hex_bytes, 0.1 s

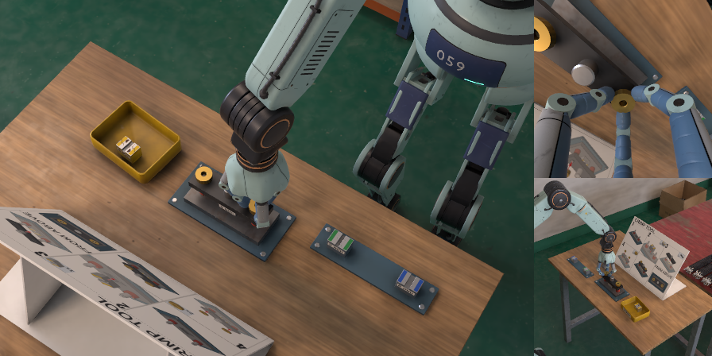R -7 1114 586, 0 100 0, 94 0 -35, 23, tips 0 -20 146, 17 10 147, -16 10 146. Base. Camera 1191, 1 87 50, 100 -1 0

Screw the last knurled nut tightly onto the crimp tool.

8078038037FC805AD8F21800800800800800800800800800800800800
